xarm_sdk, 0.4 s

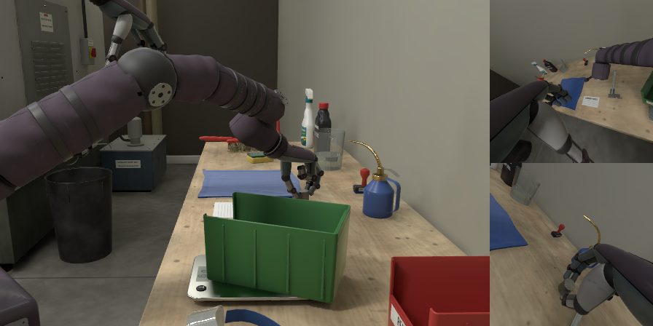R 843 -252 72, 25 -9 -97, 91 -31 26, 20, tips 15 24 139, 24 59 140, 6 60 140, -9 37 58, -23 35 52. L 485 -65 387, 0 0 -100, -100 0 0, 114, tips 15 24 137, 21 -109 141, 4 -109 141, -13 -110 136, -28 -111 118. Camera -44 -901 411, 70 68 -23, 69 -72 0
right.set_servo_cartesian([843.0, -252.2, 72.1, 164.9, 0.2, 71.1])
right.set_gripper_position(152)
right.move_thumb(14.6, 24.4, 139.2)
right.move_index(23.6, 59.2, 140.1)
right.move_middle(5.7, 60.4, 140.1)
right.move_ring(-8.9, 36.7, 57.7)
right.move_little(-23.4, 35.3, 51.8)
left.set_servo_cartesian([485.4, -65.4, 386.8, 179.9, 0.0, -89.9])
left.set_gripper_position(850)
left.move_thumb(15.1, 24.4, 137.4)
left.move_index(21.0, -109.2, 140.6)
left.move_middle(4.0, -109.3, 140.5)
left.move_ring(-12.5, -110.0, 135.9)
left.move_little(-28.1, -111.1, 118.1)

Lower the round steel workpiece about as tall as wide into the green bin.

right.set_servo_cartesian([827.2, -261.6, 86.7, 165.7, -0.2, 68.2])
right.set_gripper_position(44)
right.move_thumb(15.9, 35.9, 136.6)
right.move_index(22.8, 54.3, 138.7)
right.move_middle(5.6, 55.2, 137.9)
right.move_ring(-8.9, 36.8, 57.7)
right.move_little(-23.4, 35.4, 51.7)
left.set_servo_cartesian([485.3, -65.4, 386.8, 180.0, 0.0, -89.9])
